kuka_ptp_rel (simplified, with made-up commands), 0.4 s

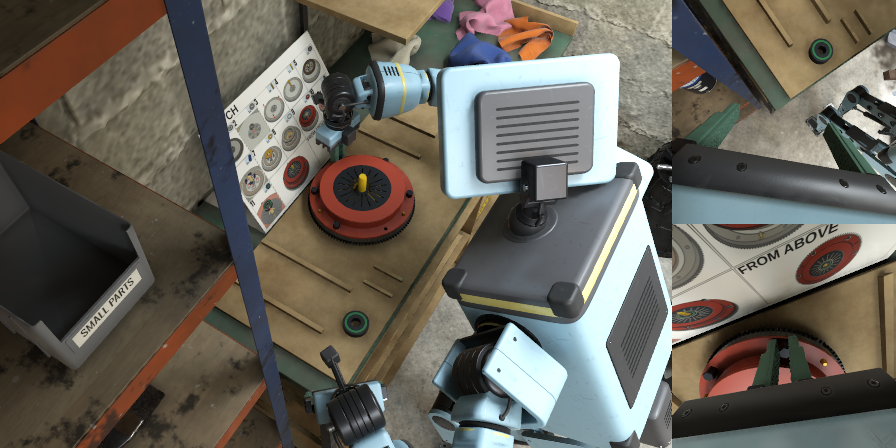R joints 130 18 -90 63 -85 94 -128, 643 -134 71, 0 0 -100, -13 -99 0, 14. L joints 149 115 -79 138 119 -93 -16, 289 398 154, 33 -35 -88, -72 -70 0, 110. Torso joints 304. Base. Camera 89 724 1237, 31 -48 -82, -84 -55 0

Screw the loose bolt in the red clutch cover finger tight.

R: PTP_REL {A1 0.18, A2 0.45, A3 -0.20, A4 0.51, A5 0.27, A6 0.34, A7 31.34}
R: GRIP(0.0)
